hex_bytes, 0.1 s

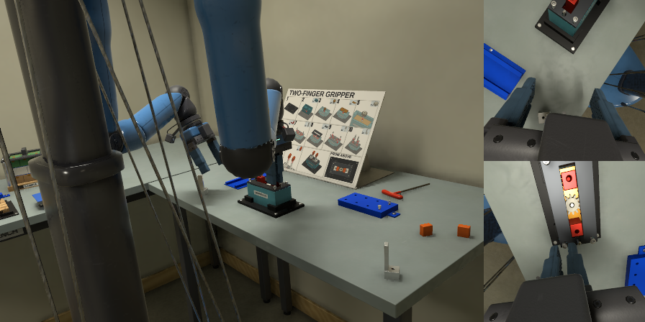R 51 343 1025, 0 100 0, 80 0 60, 12. L -120 329 1174, 38 90 -22, -49 0 -87, 80. Base. Camera 1238, -3 27 96, 99 10 0

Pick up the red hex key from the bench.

7CF8637AF7FA7FE80FD5F800800800800800800252800800800
